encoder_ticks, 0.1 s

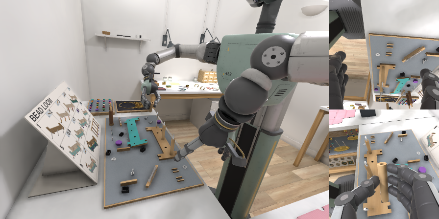R joints 95 89 -109 123 -37 27 142, 432 -236 179, 18 77 -61, 98 -21 3, 12, tips 0 -16 146, 23 13 146, 0 13 147, -23 12 147. L joints 104 61 -106 124 -62 16 -30, 429 174 169, -5 -41 -91, 99 -12 0, 126, tips 0 76 145, 23 -74 147, 0 -74 147, -23 -74 147. Torso joints 753. Camera 720 466 456, -43 -82 -37, -90 43 9
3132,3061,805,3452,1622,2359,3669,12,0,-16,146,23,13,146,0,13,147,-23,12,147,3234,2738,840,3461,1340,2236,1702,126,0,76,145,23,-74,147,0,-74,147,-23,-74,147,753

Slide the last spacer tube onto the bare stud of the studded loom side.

3102,3097,785,3437,1696,2421,3641,0,0,-10,143,23,9,145,0,10,146,-23,8,146,3233,2738,840,3461,1340,2235,1702,126,0,76,145,23,-74,147,0,-74,147,-23,-74,147,753
